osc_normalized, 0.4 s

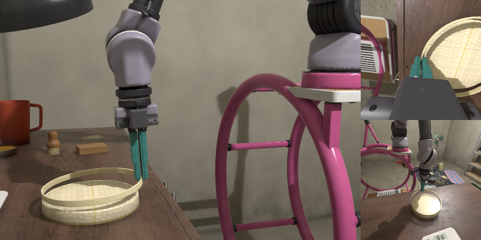R 310 -618 61, 0 7 -100, 0 -100 -7, 2. Camera 1027 -731 275, -95 26 -15, 26 97 0

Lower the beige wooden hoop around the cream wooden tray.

[0.000, -0.019, -0.015, 0.000, 0.000, 0.000, 1.00]
